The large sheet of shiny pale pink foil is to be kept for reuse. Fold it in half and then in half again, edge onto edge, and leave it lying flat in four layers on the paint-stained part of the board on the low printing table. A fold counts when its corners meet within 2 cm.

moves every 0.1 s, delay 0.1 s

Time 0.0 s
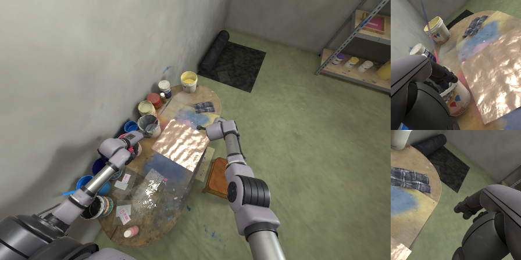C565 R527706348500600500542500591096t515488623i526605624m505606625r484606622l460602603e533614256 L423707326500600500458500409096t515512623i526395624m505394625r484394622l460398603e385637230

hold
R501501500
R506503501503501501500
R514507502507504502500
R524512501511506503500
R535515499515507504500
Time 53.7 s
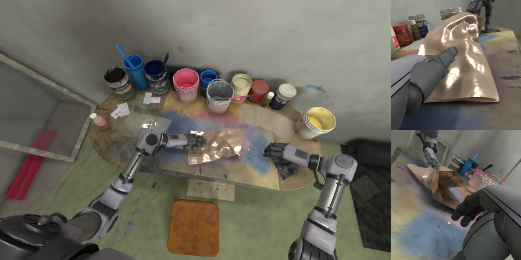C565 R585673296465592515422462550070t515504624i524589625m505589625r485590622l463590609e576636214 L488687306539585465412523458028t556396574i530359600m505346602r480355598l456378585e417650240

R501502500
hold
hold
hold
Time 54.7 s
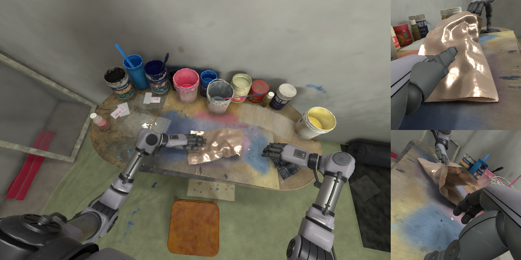C565 R586675296470594516418466545068t544520624i526605622m505602626r485596622l463590609e576635215 L488687306539585465412523458028t556396574i530359600m505346602r480355598l456378585e417650240

R500500500t491561460i502519486m500533480r496535479l494529477
Rt480535477i501509492m500516487r498519485l496516485
Ri501507492m500507492r499507493
Rt493504498
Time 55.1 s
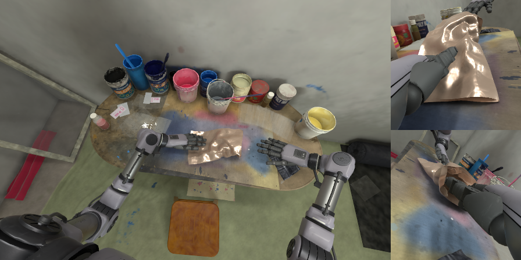C565 R586675296470594516418466545030t563600576i530638603m505651605r480642601l456620589e576635215 L488687306539585465412523458028t556396574i530359600m505346602r480355598l456378585e417650240

Rm500502498l499502497
R497503504500499500500
R493509511500498500500
R489513517501497500500
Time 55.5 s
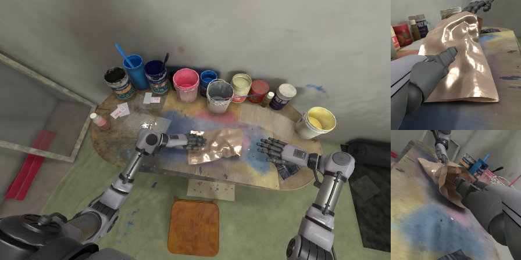C565 R585675296470594516417466545030t556604574i530643597m505654602r480645598l456620589e575635216 L488687306539585465412523458028t556396574i530359600m505346602r480355598l456378585e417650240

R488515520501497500500m500500499
R487514519500497501500
R486513517500496501500m500500499 Ll501502502
R483511515500496500500
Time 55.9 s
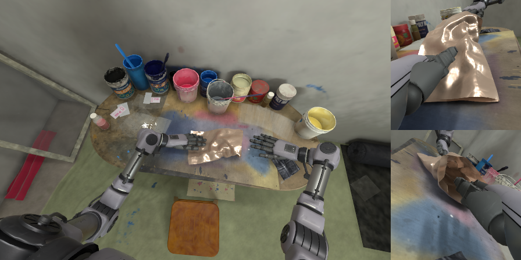C565 R580681304468593515416464541029t556604574i530643597m505653602r480645598l456620589e572632226 L488687306539585465412523458028t556396574i530359600m505346602r480355598l456378585e417650240

R479507512500497499500m500500501
R475506510500498499500
R475505508500498500500
R474505507500497500500
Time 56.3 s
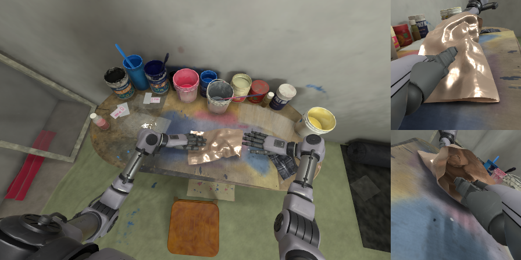C565 R572685310467593514414465536030t556604574i530643597m505654601r480645598l456620589e567630233 L488687306539585465412523458028t556396574i530359600m505346602r480355598l456378585e417650240

R475506507500497500500m500500499
R474507506500497500500m500499500
R475508504500497500500
R474508503500497500500
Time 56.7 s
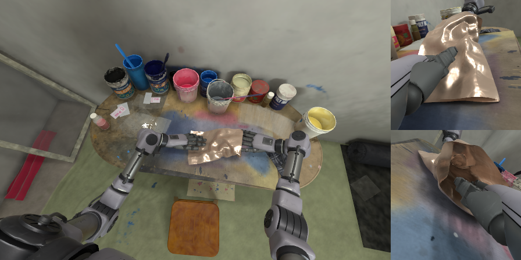C565 R561687313467593512413464533029t556604574i530643597m505653602r480645598l456620588e560631236 L488687306539585465412523458028t556396574i530359600m505346602r480355598l456378585e417650240

R475509502500497500500m500501500
R476510501
R477511500500498500500
R481514498m500500499
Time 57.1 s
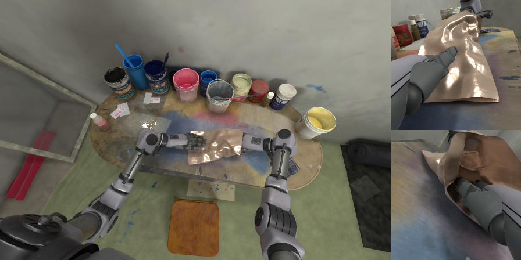C565 R550691314466593511411464529030t556604574i530643597m505654602r480645598l456620588e554632237 L488687306539585465412523458028t556396574i530359600m505346602r480355598l456378585e417650240

R488516498m500501498
R495515499t499501500
R498509499t498501500i500500501 Ll500501502
R499505499500500499500m500499501 Lm500501501r500501501
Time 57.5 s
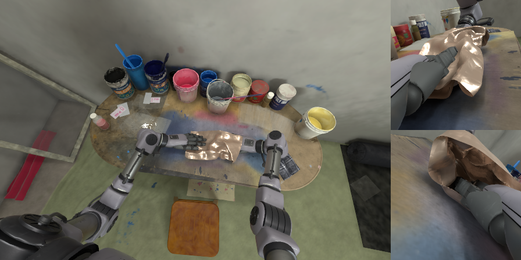C565 R545696314465593511411464528030t557603574i530643596m505654601r480645597l456620588e551631238 L488687306539585465412523458028t556396574i530359600m505346601r480355597l456379586e417650240

Rt498501500m500500499
Rm500499501l499502497
Ri500498502m500500499r500499501l499503496
R499503498m500498500l499503495 Ll501501501
